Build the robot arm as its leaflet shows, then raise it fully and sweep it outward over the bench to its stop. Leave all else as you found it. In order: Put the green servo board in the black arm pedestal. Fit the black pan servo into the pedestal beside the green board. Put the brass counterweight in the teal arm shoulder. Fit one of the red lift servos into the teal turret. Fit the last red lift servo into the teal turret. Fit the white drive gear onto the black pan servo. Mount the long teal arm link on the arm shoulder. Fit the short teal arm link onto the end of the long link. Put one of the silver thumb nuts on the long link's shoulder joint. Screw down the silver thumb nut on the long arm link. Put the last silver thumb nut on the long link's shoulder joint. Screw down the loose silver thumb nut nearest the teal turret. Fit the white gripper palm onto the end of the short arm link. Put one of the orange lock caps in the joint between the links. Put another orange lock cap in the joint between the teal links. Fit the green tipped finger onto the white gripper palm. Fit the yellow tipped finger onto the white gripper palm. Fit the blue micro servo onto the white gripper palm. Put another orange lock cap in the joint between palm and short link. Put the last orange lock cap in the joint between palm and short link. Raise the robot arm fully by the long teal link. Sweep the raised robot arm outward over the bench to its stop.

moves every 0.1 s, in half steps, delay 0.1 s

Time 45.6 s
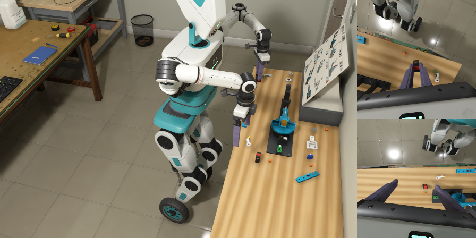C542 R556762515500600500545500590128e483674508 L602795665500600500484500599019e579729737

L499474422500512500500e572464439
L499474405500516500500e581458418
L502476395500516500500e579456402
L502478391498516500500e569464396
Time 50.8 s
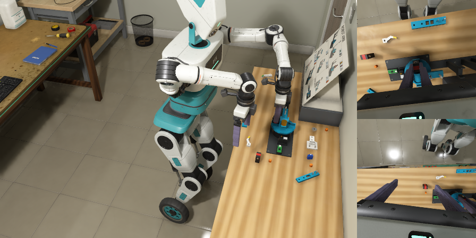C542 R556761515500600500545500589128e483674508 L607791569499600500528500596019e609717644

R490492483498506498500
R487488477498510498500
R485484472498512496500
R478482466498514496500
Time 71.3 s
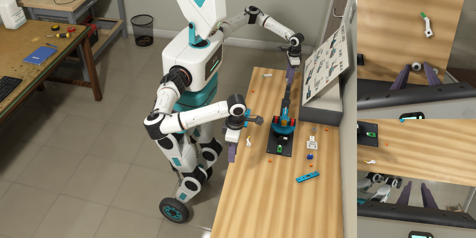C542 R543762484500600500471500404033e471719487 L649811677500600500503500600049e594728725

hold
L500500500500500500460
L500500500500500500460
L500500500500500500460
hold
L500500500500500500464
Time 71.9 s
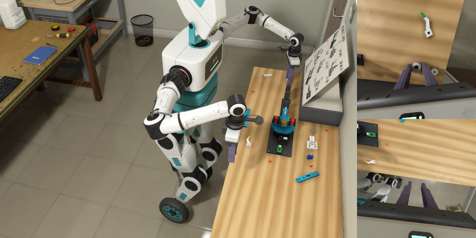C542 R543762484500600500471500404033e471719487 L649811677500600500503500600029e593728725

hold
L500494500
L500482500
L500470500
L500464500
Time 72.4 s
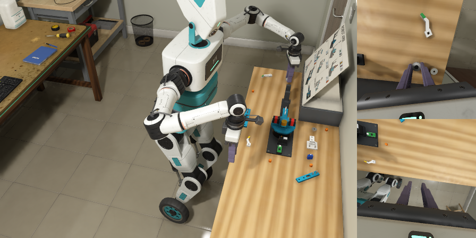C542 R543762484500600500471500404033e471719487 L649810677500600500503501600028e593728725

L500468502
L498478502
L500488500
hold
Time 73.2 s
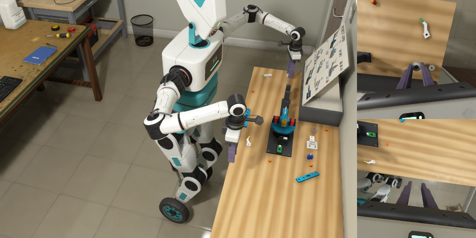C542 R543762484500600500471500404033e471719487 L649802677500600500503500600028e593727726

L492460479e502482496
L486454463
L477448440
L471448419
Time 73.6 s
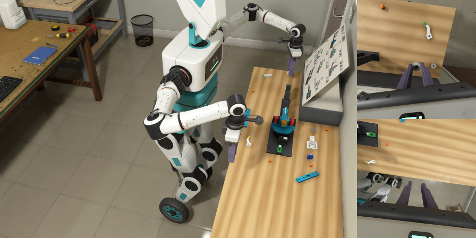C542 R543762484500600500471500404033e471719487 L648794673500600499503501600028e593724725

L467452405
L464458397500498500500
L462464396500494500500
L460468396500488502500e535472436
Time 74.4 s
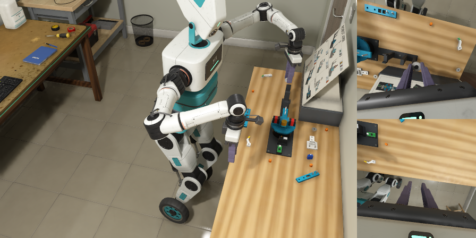C542 R543762484500600500471500404033e471719487 L632777629500600501491499600028e608713700

L464482395498474500500
L464484395498472500500
L463488391498472500500e503476401
L467490389498472500500
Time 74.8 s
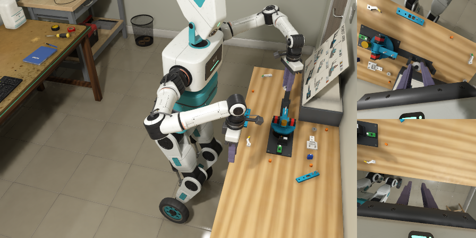C542 R543762484500600500471500404033e471719487 L625773606500600500471500596028e612709680

L467490389498470500500
L465494391498468500500
L465500391498466500500
L467506391498462498500
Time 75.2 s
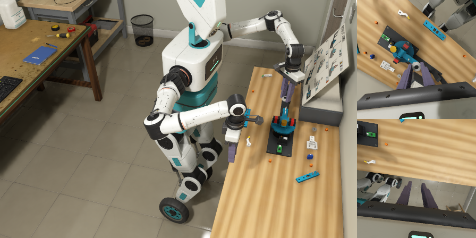C542 R543762484500600500471500404033e471719487 L617771582499600500450499587028e610706656

L472516393498456498500
L476530398498448498500
L484548411498436498500
L492566428498430498500
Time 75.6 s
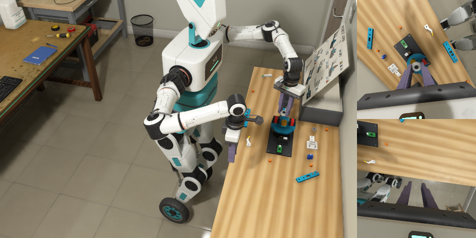C542 R543762484500600500471500404033e471719487 L611775558499600500424499565028e602708633

L501574460498446498500
L506572485498466500500
L508558499498484500500
L504542504
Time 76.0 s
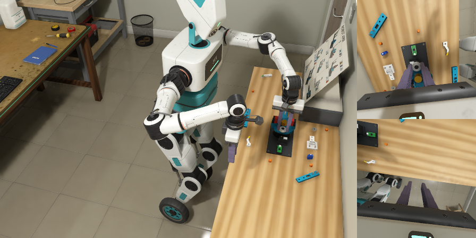C542 R543762484500600500471500404033e471719487 L610790548500600500405500530028e597717622

L502526504
L502516502
hold
L500502500
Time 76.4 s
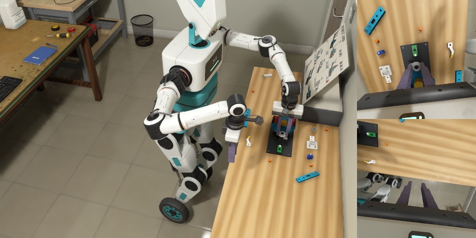C542 R543762484500600500471500404033e471719487 L611796549500600499404500529028e598720623

hold
hold
L500502502
L500504502
L500508502
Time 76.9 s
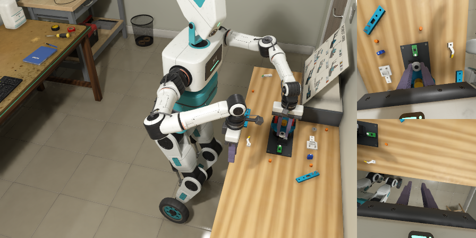C542 R543762484500600500471500404033e471719487 L611797549500600499404500529028e598720623

L500510500
L500514500
L500514500
L500510500
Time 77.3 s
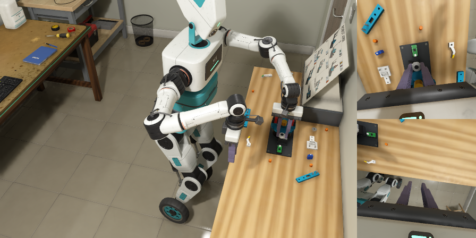C542 R543762484500600500471500404033e471719487 L611799549500600499404500529028e598722623

L500508500
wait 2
L500504500
L500502500
L502500500
L502498500
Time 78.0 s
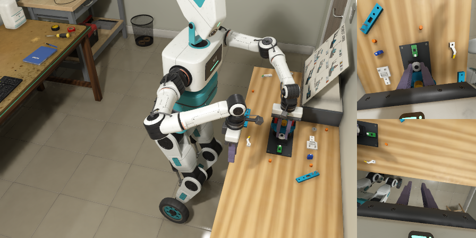C542 R543762484500600500471500404033e471719487 L611800549500600499404500529028e598722623

hold
hold
L502498500500498500516
hold
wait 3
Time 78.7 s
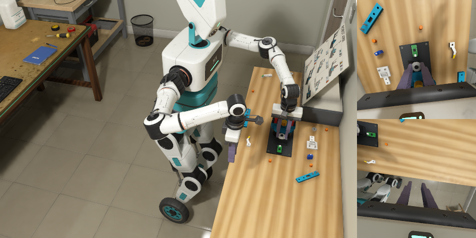C542 R543762484500600500471500404033e471719487 L611800549500600499404500529038e598722623

L498500500
L498494500
L500480500
L500462504e498470504
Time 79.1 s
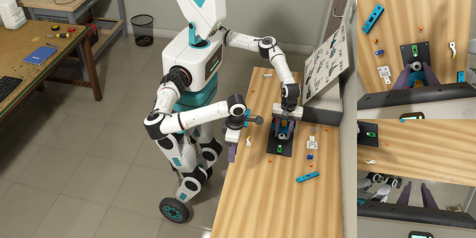C542 R543762484500600500471500404033e471719487 L611798549500600499404500528044e598722623

L501446508e501464508
L504428518
L506412534
L510410555
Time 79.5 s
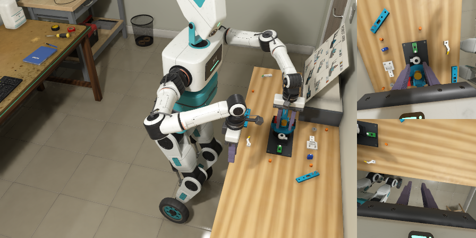C542 R543762484500600500471500404033e471719487 L612785552500600499404500528044e599714625

L515420575
L518432590
L519444598
L522456602
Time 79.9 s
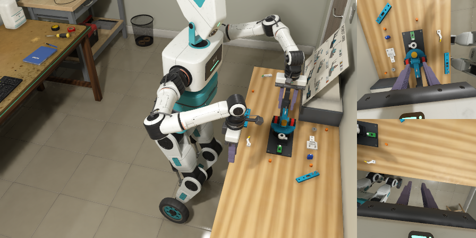C542 R543762484500600500471500404033e471719487 L615768569501600498404501528044e605703642

L524464606e517478597
L527470610e511482599
L529478609e507494600
L527488612e501500600
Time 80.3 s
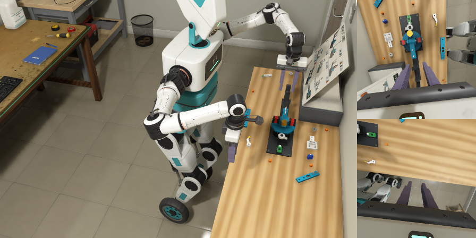C542 R543762484500600500471500404033e471719487 L620760592500600498404501528044e608698664

L525496614
L523498614
L521498612
L523500610
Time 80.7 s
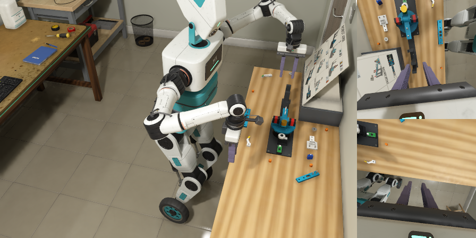C542 R543762484500600500471500404033e471719487 L625759617500600498404501528044e607700687

L525502612
L525504612
L525502612e466524576
L525502610
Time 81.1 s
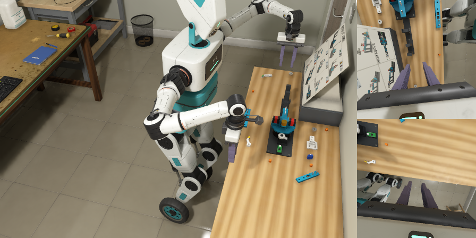C542 R543762484500600500471500404033e471719487 L630759641500600498404500528044e602706708

L524506608
L521510596
L519508578
R500500500 L515506559
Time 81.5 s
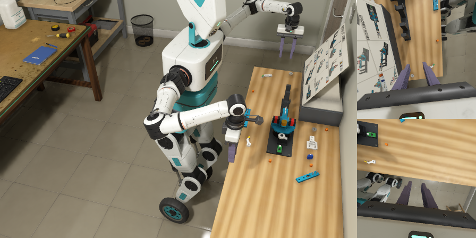C542 R543762484500600500471500404033e471719487 L634760663500600498404500528044e594713722

L511504541
L507504525
L503502510
L500500502502500500500
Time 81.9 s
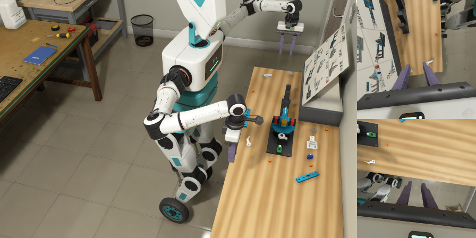C542 R543762484500600500471500404033e471719487 L636761671500600499404500528044e590717727

hold
L500500498
B499500504
B497500516
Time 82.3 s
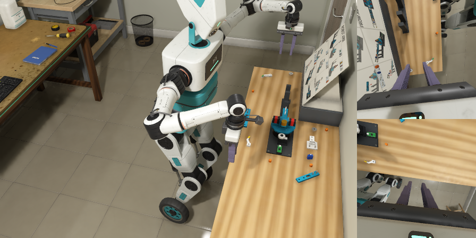C542 R543762484500600500471500404033e471719487 L636761671500600500404500528044e590716727

B495500534
R502498502 L500500504 B492500550
B490499560
R500500502 L498500504 B489499564
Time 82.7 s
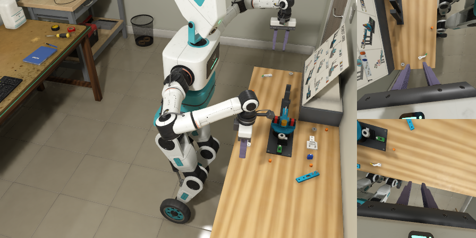C542 R556762491500600500483500402033e482719486 L627761688500600500401500517044e578716735

B489499564
B491500558
B493500546
L502500498 B495500531
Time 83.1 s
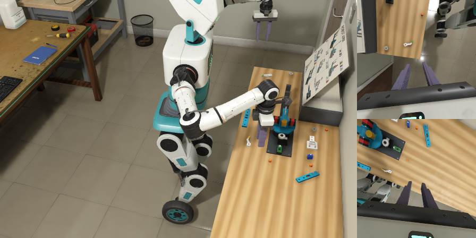C542 R575762506500600500501500400033e505719487 L608761712500600499400500499044e551717750

L502500496 B497500514
R498500496 L502500496
hold
hold
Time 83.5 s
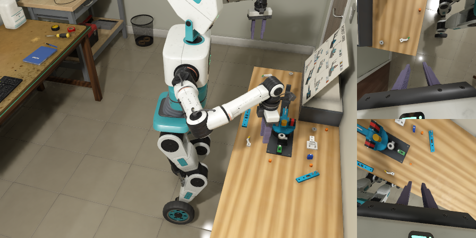C542 R579762509500600500505500400033e511719488 L604761716500600499400500495044e542716753

hold
hold
R499506510500492500511
R499512524500482500500
R497518543500472500500
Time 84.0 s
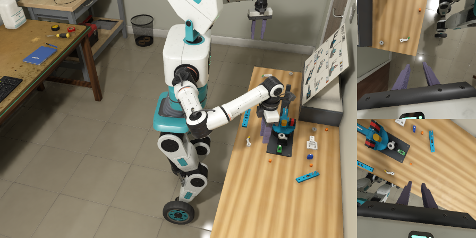C542 R579762509500600500507500400033e510719488 L604761716500600500400500495044e543716753

R497524561500462500500
R497534583500454500500
R497544599500450500500
R494548607500452500500
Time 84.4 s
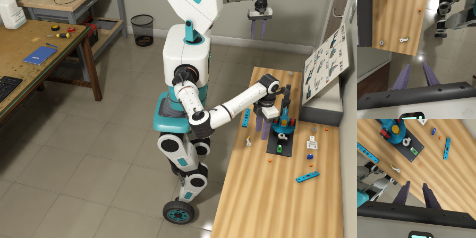C542 R578768522500600499534499406044e513720488 L604761716500600500400500495044e543716753

R492548610502454500500e550490516
R494546607502456500500
R494546605502458500500
R492550606502458502500
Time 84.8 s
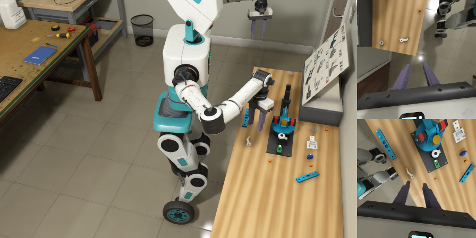C542 R576778546501600499565499424044e525718492 L604761716500600500400500495044e543716753

R490552604502456502500
R492552604502452500500
R493552601502452498500e581506559
R494548591502462500500
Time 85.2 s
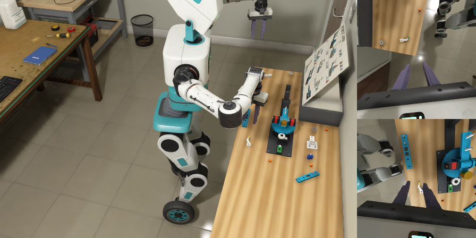C542 R574790569500600499587500450044e542720501 L604761716500600500400500495044e543716753

R496542575502472500500
R500536550
R501530528502496498500
R503520512
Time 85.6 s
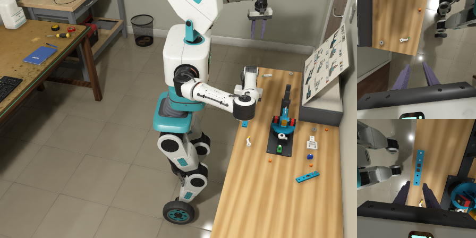C542 R573799585500600499595500470044e555722513 L604761716500600500400500495044e543716753

R504512502500500500500
hold
hold
hold
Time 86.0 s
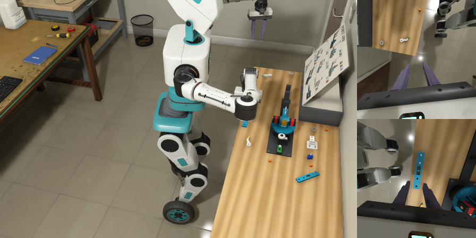C542 R573802587500600499596500470044e557724514 L604761716500600500400500495044e543716753

R500516500500498500500
R500530500
R500536500500498500500
R500532500
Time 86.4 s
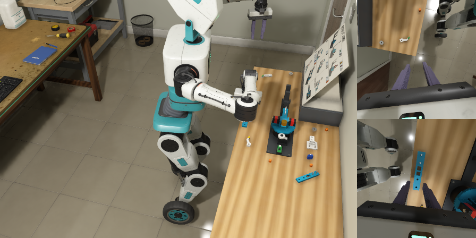C542 R573806587500600500596500471044e557726514 L604761716500600500400500495044e543716753

R500524500
R502514500
hold
hold
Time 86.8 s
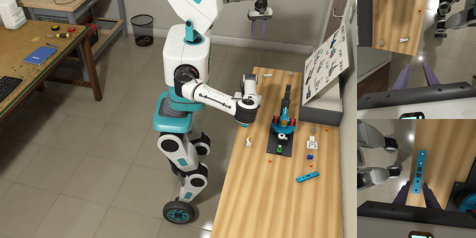C542 R573811587500600500596500472044e558729515 L604761716500600500400500495044e543716753

hold
R500500498500500500460
R500500500500500500460
R500500500500500500460
hold
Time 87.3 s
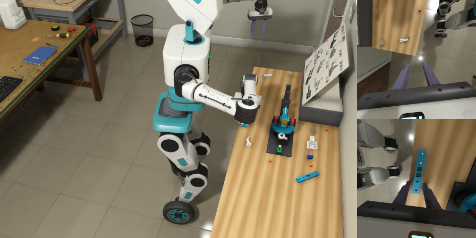C542 R573811587500600500596500472033e557729515 L604761716500600500400500495044e543716753

R500500500500500500475
hold
R500494500
R500482500
R500472500
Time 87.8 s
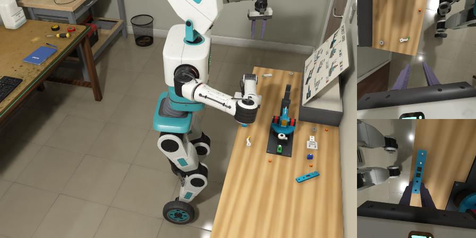C542 R573810587500600500596500472025e557729515 L604761716500600500400500495044e543716753

R500466498
R500470500
R500480500
R500488500
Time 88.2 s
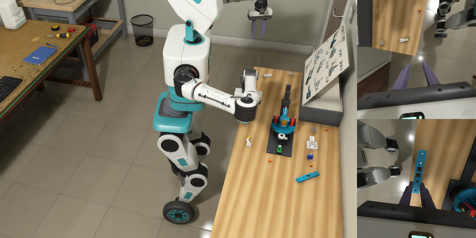C542 R573804586500600500596500472025e557725514 L604761716500600500400500495044e543716753

hold
hold
hold
R506488499
R512476499
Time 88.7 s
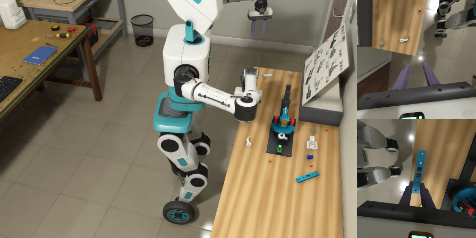C542 R573803586500600500596500472025e557725514 L604761716500600500400500495044e543716753

R526464497
R544458495e500476502
R566448493e503468508
R581440489
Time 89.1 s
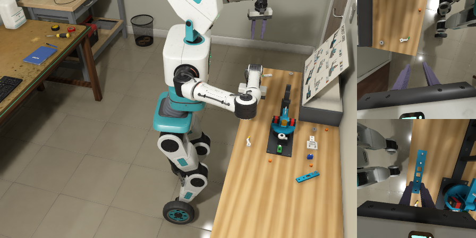C542 R579795586500600500596500472025e557721514 L604761716500600500400500495044e543716753

R591440490
R595446489
R599452485500500498500
R599456485
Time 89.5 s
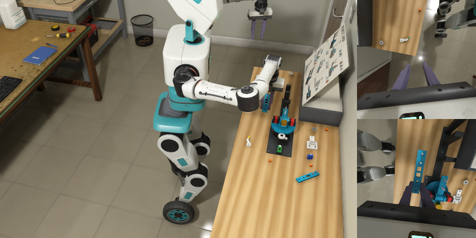C542 R598783584499600500596501472025e560716519 L604761716500600500400500495044e543716753

R589472486
R573490488
R547510491
R524524495
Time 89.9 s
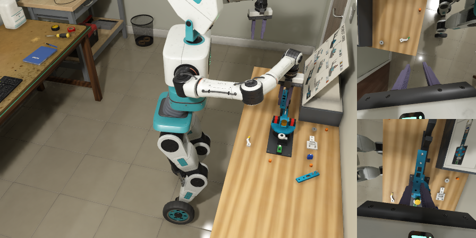C542 R617776581499600500596501472025e564715528 L604761716500600500400500495044e543716753

R508522499
R502514500
R500508500
hold
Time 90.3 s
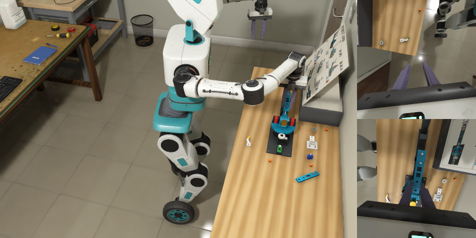C542 R620780580500600500596500472025e565717529 L604761716500600500400500495044e543716753

hold
hold
R500502500
R498504498
R498508498
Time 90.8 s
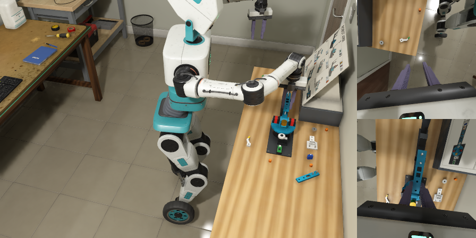C542 R620781580500600500596500472025e565717529 L604761716500600500400500495044e543716753

R500510500
R500510502
R500508500
R500506500
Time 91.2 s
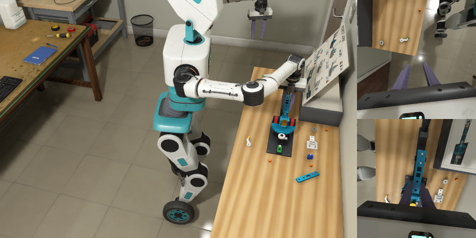C542 R620783580500600500596500472025e565718529 L604761716500600500400500495044e543716753

hold
hold
hold
R500504500
R500510500
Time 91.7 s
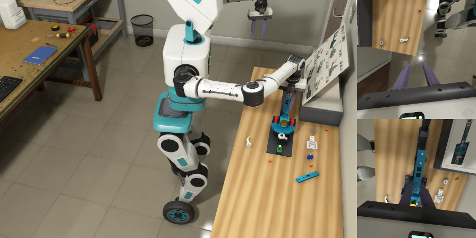C542 R620784580500600500596500472025e565718529 L604761716500600500400500495044e543716753

R500514498
R500514498
R500516498
R500516500
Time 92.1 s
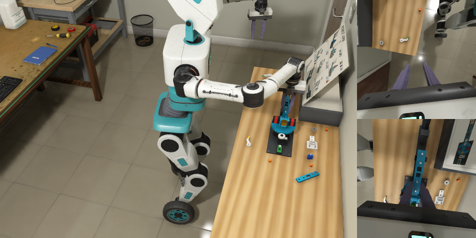C542 R620787580501600500596500472025e566719528 L604761716500600500400500495044e543716753

R500514498
R500514498
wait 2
R500506496
R500500496
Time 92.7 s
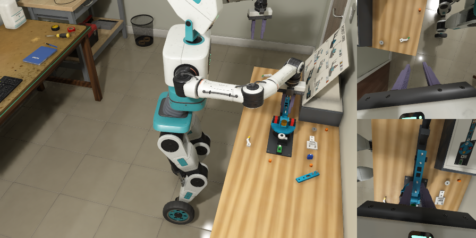C542 R620788580500600500596500472025e566720528 L604761716500600500400500495044e542716753

R500498496
R500496496
hold
hold
R500496496500500500515
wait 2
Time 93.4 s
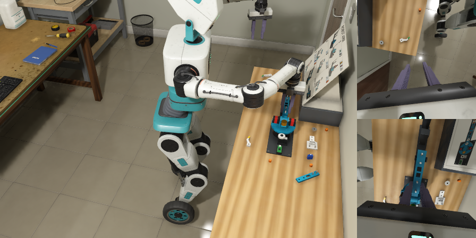C542 R620788580500600500596500472025e566720528 L604761716500600500400500495044e543716753

hold
hold
R500500502
R500492502
